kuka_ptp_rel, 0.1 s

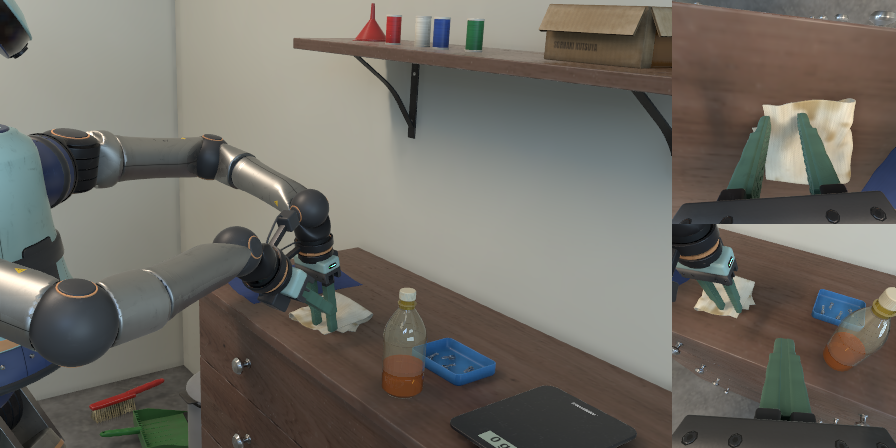R joints 80 12 -87 89 -120 39 24, 509 164 127, 38 72 -58, 88 -47 0, 0. L joints 80 60 -91 97 -107 82 -86, 473 361 15, 11 16 -98, -83 56 0, 30. Torso joints 306. Camera 727 -935 581, -17 95 -28, 98 19 3

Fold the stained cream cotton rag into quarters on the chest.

R: PTP_REL {A1 0.00, A2 -0.03, A3 -0.01, A4 -0.06, A5 0.05, A6 -0.01, A7 -0.05}
L: PTP_REL {A1 -0.10, A2 -0.04, A3 -0.03, A4 -0.06, A5 -0.05, A6 -0.11, A7 0.01}
